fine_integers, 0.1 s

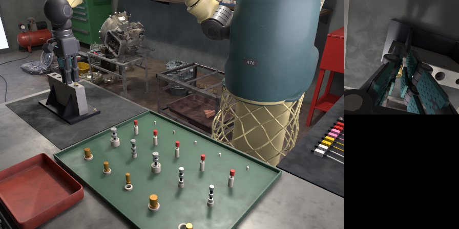R 729 -485 158, 0 0 -100, -16 -99 0, 9. Camera 1322 344 522, -74 -48 -48, -55 84 0
72855,-48460,15809,-31299,2593,48,916

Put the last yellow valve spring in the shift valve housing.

72882,-48530,14968,-31302,2595,25,651
